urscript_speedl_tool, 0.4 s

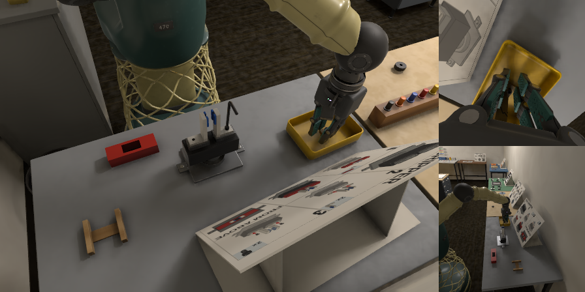R 249 567 453, 0 100 0, -64 0 77, 19. Camera 601, 0 81 58, 100 0 0

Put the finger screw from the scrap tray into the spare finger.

speedl(in_tool([0.001, 0.001, 0.006, 0.00, 0.00, 0.00]), a=5)
rq_move(255)
